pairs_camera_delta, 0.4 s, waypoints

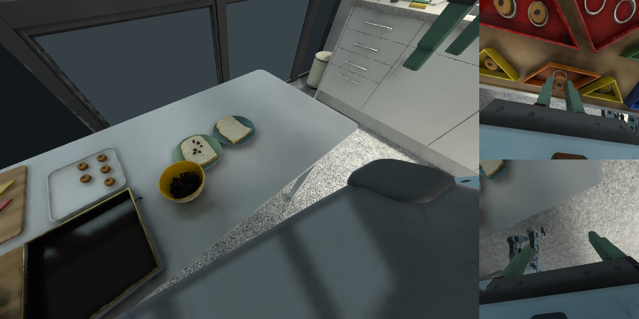R 318 -171 254, 0 58 81, 89 -37 26, 110. L -634 436 155, 0 58 81, 79 -49 35, 24. Base. Camera 439, 0 -58 -81

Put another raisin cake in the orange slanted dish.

L: position x=+1 y=+14 z=+20 rotation rx=+0.0 ry=+0.8 rz=+0.1 grip=-3 | base forward=+0 left=+0 turn_left=+0.0
